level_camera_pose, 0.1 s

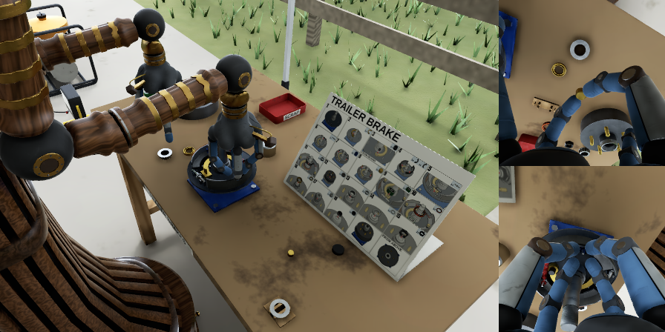R -32 677 753, 0 100 0, -99 0 -11, 20, tips 0 -18 178, 21 0 178, 0 21 180, -19 0 178. L -261 657 979, 0 100 0, -96 0 -27, 12, tips 0 16 163, 130 0 169, 0 -16 163, -133 0 168. Base. Camera 797, 0 66 75, 100 0 0
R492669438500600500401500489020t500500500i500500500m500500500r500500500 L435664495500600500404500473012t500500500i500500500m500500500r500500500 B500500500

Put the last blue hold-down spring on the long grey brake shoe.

R492667438500600500401500489021 L435664494500600500404500473000t500498499i499500500m500503498r496500497
